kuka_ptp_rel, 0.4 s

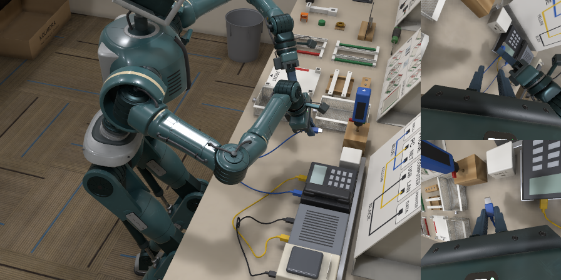R joints 73 25 -73 97 -119 74 -105, 536 -7 137, 39 33 -86, -2 -93 -37, 15. L joints 102 48 -97 112 -84 53 -105, 477 79 213, 28 -51 -81, 9 -83 55, 30. Torso joints 346. Base. Camera 446 -1517 1293, -11 77 -63, 99 14 0

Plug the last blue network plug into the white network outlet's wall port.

R: PTP_REL {A1 3.80, A2 -11.43, A3 -8.67, A4 -14.53, A5 -6.47, A6 9.56, A7 2.60}
R: GRIP(0.2)
L: PTP_REL {A1 7.49, A2 3.29, A3 -2.59, A4 5.72, A5 -0.13, A6 13.23, A7 -1.83}
